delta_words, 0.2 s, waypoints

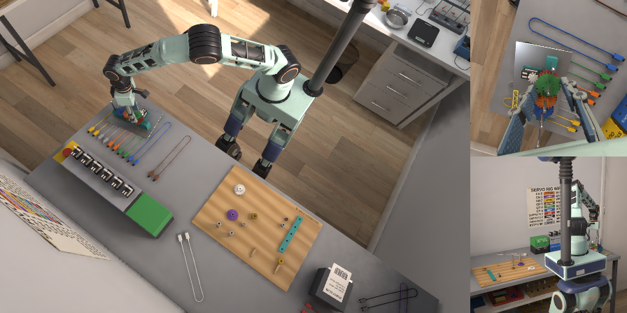R -316 1069 649, 0 100 0, 7 0 -100, 50. Base. Camera 1173, 10 91 40, 99 -11 0

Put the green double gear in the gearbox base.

R right 0 open 15 B500500500
